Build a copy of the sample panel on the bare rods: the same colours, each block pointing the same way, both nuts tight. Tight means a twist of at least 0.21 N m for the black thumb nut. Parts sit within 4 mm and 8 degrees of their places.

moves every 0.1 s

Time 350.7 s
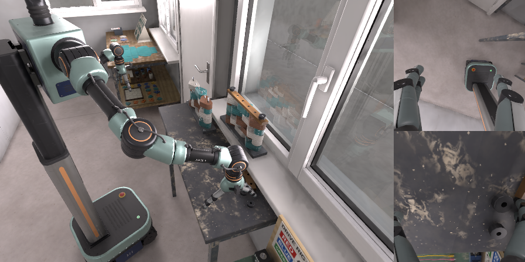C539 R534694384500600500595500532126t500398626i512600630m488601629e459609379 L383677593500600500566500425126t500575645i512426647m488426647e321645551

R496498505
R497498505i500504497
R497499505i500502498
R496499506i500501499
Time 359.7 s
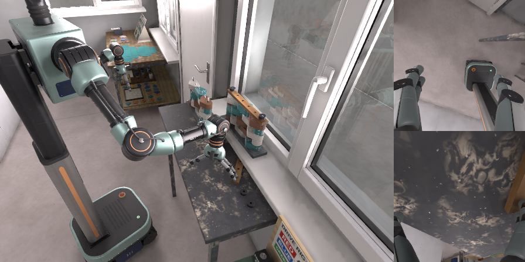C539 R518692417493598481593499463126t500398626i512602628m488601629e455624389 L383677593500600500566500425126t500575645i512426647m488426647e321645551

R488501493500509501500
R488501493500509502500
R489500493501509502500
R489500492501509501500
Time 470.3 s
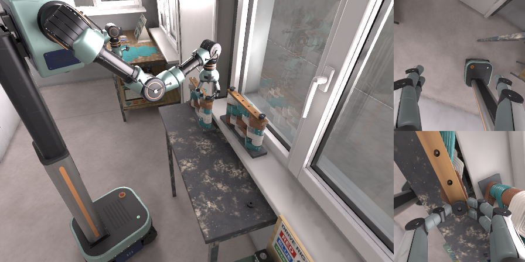C539 R516644499499600500600501499028t500477645i512522647m488522647e456606452 L382651593500600500566500425126t500575645i512426647m488426647e320619551

R500499500500468500500
R499499500500469500500
R499499499500468500500
R499499498500468500500
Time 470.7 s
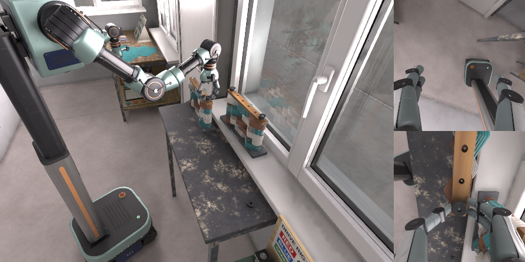C539 R516644499499600499590502544028t500477645i512522647m488522647e456606453 L382651593500600500566500425126t500575645i512426647m488426647e320619551

R500499498501468500500
R500499499501468500500
R499499499500468500500
R499499499500469500500
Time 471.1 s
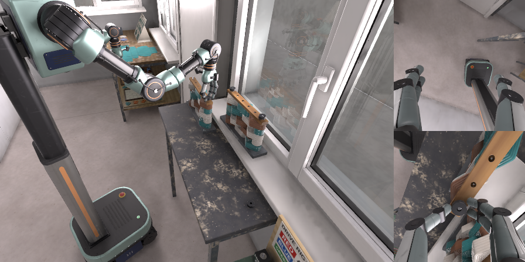C539 R516644499499600499555501583028t500477645i512522647m488522647e456606453 L382651593500600500566500425126t500575645i512426647m488426647e320619551

R499499499500472500500
R499499499500483500500
hold
hold
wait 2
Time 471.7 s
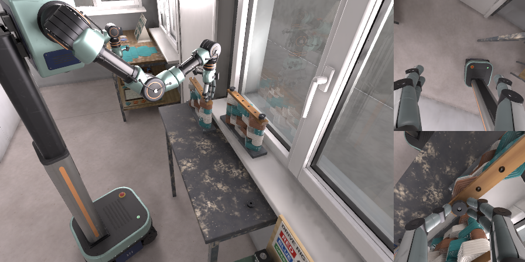C539 R516644499499600499537501593028t500477645i512522647m488522647e456606453 L383651593500600500566500425126t500575645i512426647m488426647e320619551

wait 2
Rt500504500i500494499m500494499
hold
Rt500504500m500494500
Rt500499500i500495500m500495500
Rt500503499i500498500m500498499
Rt500507498i500496499m500496498
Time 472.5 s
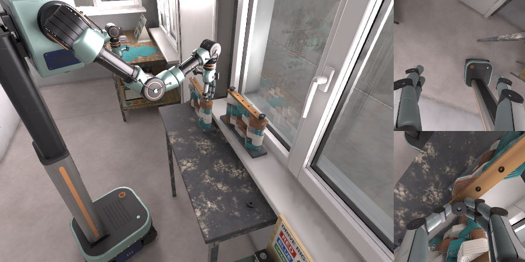C539 R516644499499600499537501593021t500478646i512517647m488517647e456606453 L382651593500600500566500425126t500575645i512426647m488426647e320619551

Rt500511496i500494497m500494497
R499499499
Rt500511497i500493498m500493498
hold
Rt500510497
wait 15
R499499499500505500500
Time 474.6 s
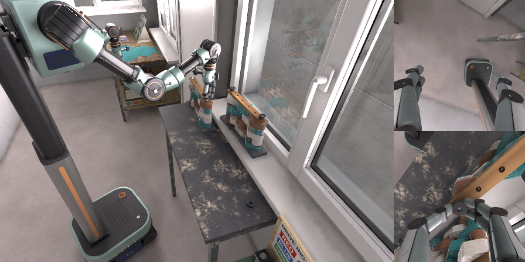C539 R516644499499600499538501593019t500480646i512516647m488517646e456606453 L383651593500600500566500425126t500575645i512426647m488426647e320619551

R499499499500520500500
R499499499500534500500
R499499499500540500500
R499499500500540500500
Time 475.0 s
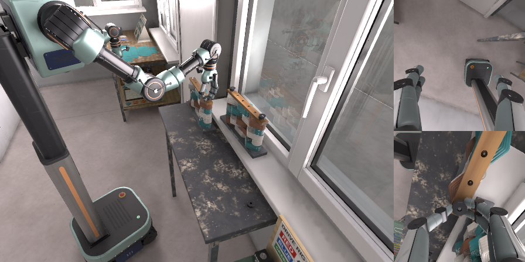C539 R516644499499600499576502565019t500480645i512517647m488517647e456606453 L383651593500600500566500425126t500575645i512426647m488426647e320619551

R499499500500541500500
R499499500500541500500
R499499499500541499500
R499499499500541499500
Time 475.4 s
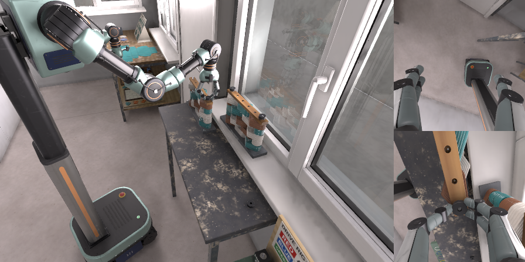C539 R516644499499600500599501510019t500480645i512517647m488517647e456606452 L383651593500600500566500425126t500575645i512426647m488426647e320619551

R499499499500541500500
R499499499500541500500
R499499499500542500500
R499499499500542500500
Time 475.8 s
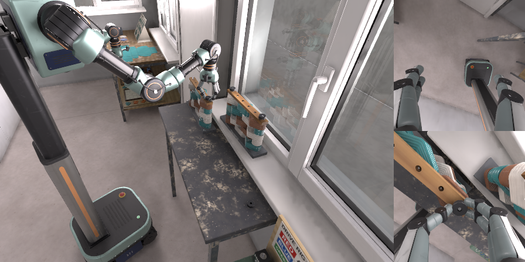C539 R516644499499600501588501453019t500480645i512517647m488517647e455607452 L383651593500600500566500425126t500575645i512426647m488426647e320619551

R499499499500541500500
R499499499500541500500
R499499499500541500500
R499499499500541500500
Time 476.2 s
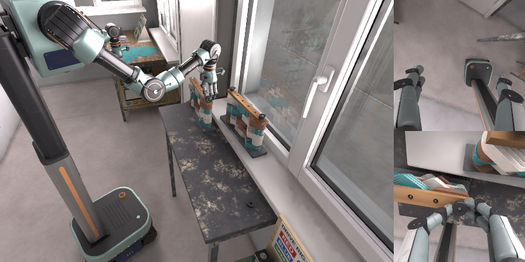C539 R516644499499600501546501411019t500480645i512517647m488517647e455607452 L383651593500600500566500425126t500575645i512426647m488426647e320619551

R499499499500541500500
R499499499500541500500
R499499499500541500500
R499499499500541500500
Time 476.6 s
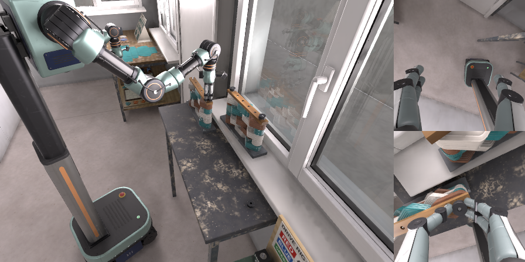C539 R516644500500600501489501401019t500480645i512517647m488517647e455607452 L383651593500600500566500425126t500575645i512426647m488426647e320619551

R499499499500536500500
R499499499500522500500
hold
hold
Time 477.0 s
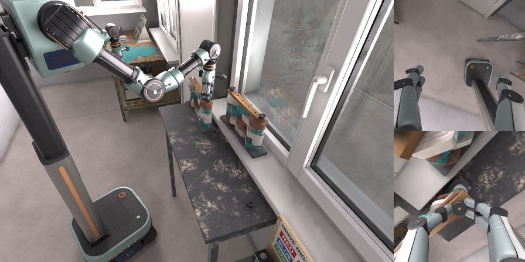C539 R516644500500600501463501407019t500480645i512517647m488517647e455607452 L382651593500600500566500425126t500575645i512426647m488426647e320619551

Rt500509497i500494498
Rt500504499i500497499m500497499
Rt500499500i500501500m500501500
Rt500498500i500502500m500502500
Rt500497500i500503500m500503500
hold
hold
Rt500501500i500502500m500502500
Rt500501500
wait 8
R499499499500497500500
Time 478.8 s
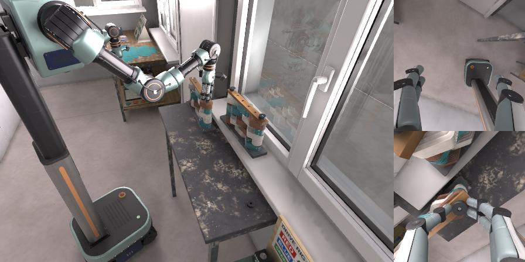C539 R516644500500600501463501407027t500477646i512522647m488522647e455607452 L382651593500600500566500425126t500575645i512426647m488426647e320619551

R499499499500485500500
R499499499500473500500
R499499499500469500500
R499499499500468500500
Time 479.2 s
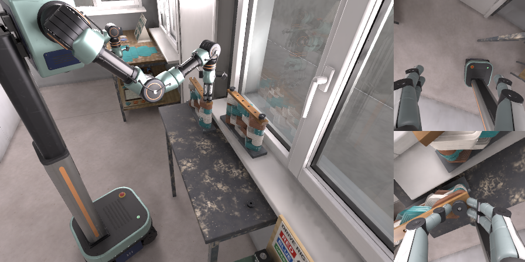C539 R516644500500600501494501400027t500477646i512522647m488522647e455607452 L382651593500600500566500425126t500575645i512426647m488426647e320619551

R500499499501468500500
R499499499501469500500
R499499498500469500500
R499499499500468500500
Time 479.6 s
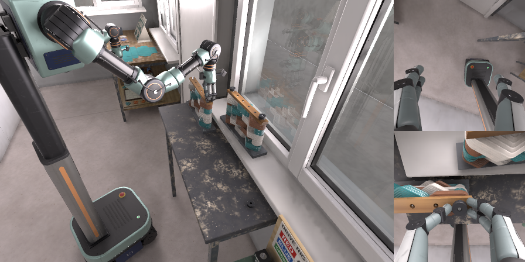C539 R516644499499600501539501408027t500477646i512522647m488522647e455607452 L383651593500600500566500425126t500575645i512426647m488426647e320619551

R499499499500467500500
R499499499500468500500
R499499499500469500500
R499499499500468500500
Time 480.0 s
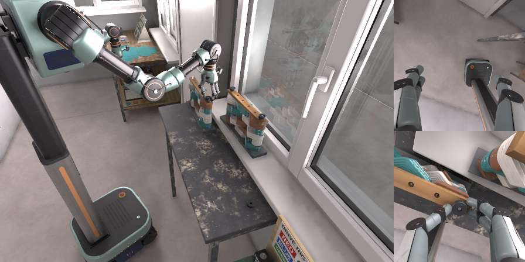C539 R516644499499600501576501435027t500477646i512522647m488522647e456607452 L382651593500600500566500425126t500575645i512426647m488426647e320619551

R499499499500468500500
R500499499501468500500
R500499499501468500500
R499499499500468500500
